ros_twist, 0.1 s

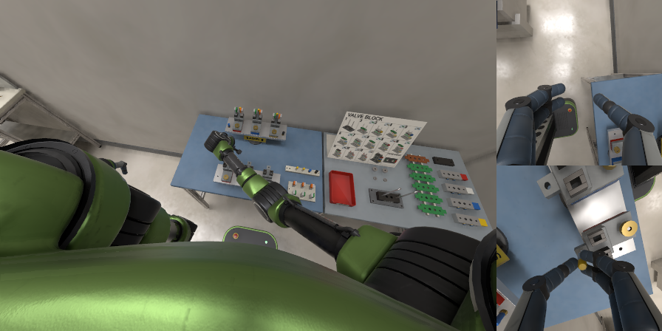R 520 201 152, -1 1 -100, -94 33 1, 1, tips 0 -9 145, 12 10 147, -12 8 147. L 237 570 337, 11 23 -97, 98 -19 7, 41, tips 0 30 145, 12 -29 146, -12 -29 147. Base. Camera 94 15 962, 43 8 -90, 19 -98 0

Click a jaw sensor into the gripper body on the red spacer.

right_twist: {linear: {x: -0.005, y: 0.009, z: -0.011}, angular: {x: -0.01, y: 0.03, z: 0.00}}
right_gripper: {position: 0.000}
right_thumb: {thumb_x: 0.000, thumb_y: 0.000, thumb_z: 0.000}
right_index: {index_x: 0.000, index_y: 0.000, index_z: 0.000}
right_middle: {middle_x: 0.000, middle_y: 0.000, middle_z: 0.000}
left_twist: {linear: {x: 0.000, y: 0.000, z: 0.000}, angular: {x: 0.00, y: 0.00, z: 0.00}}
left_gripper: {position: 0.041}
left_thumb: {thumb_x: 0.000, thumb_y: 0.000, thumb_z: 0.000}
left_index: {index_x: 0.000, index_y: 0.000, index_z: 0.000}
left_middle: {middle_x: 0.000, middle_y: 0.000, middle_z: 0.000}
cmd_vel: {linear: {x: 0.000, y: 0.000}, angular: {z: 0.00}}
